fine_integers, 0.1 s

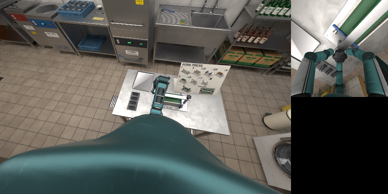R 558 -14 145, 0 1 -100, -98 -18 0, 39, tips 0 -26 153, 25 14 153, -25 15 152. Base. Camera 95 11 865, 47 8 -88, 17 -99 0
55783,-1401,14523,-24099,20032,67,3948,0,-2640,15306,2469,1426,15251,-2530,1461,15245,0,0,0

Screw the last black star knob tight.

55700,-1326,14487,-24170,20009,87,4667,0,-3145,15256,2872,1677,15250,-2938,1665,15246,-6,0,0
